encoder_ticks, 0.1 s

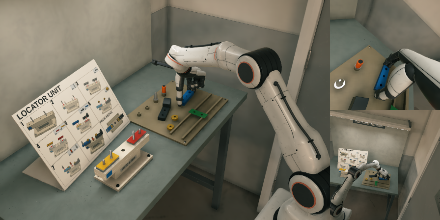R joints 17 43 72 -59 62 66, 743 -319 23, 0 -1 -100, 22 -98 2, 102, tips 21 5 177, 33 128 178, 9 128 178, -14 57 89, -30 56 80. Torso joints 455. Camera -33 748 882, 52 -62 -58, -76 -65 0
2238,2535,2864,1378,2755,2804,102,21,5,177,33,128,178,9,128,178,-14,57,89,-30,56,80,455

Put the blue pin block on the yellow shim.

2238,2528,2855,1380,2768,2789,87,23,42,175,32,110,178,8,109,176,-14,58,85,-30,57,77,455
